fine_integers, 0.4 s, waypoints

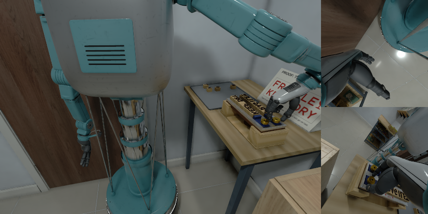R -117 -578 902, 0 0 -100, -4 100 0, 18, tips 15 24 124, 15 70 126, 7 44 74. L -74 279 542, -82 -3 -57, -54 -29 79, 96, tips 15 12 123, 21 -106 124, 4 -106 125. Base. Camera -648 -204 1268, 85 8 -52, 8 -100 -3
-11725,-57771,90164,-654,31395,0,1799,1515,2390,12408,1505,6989,12567,655,4388,7388,-7368,27851,54177,19158,-13974,-9739,9600,1517,1200,12309,2118,-10569,12423,408,-10623,12529,0,0,0

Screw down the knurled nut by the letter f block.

-11716,-57765,90021,-657,31403,-18,1427,1515,2790,12508,1505,6389,12567,651,4397,7410,-7366,27857,54177,19160,-13974,-9739,9600,1517,1195,12311,2120,-10564,12425,409,-10618,12530,-4,3,0
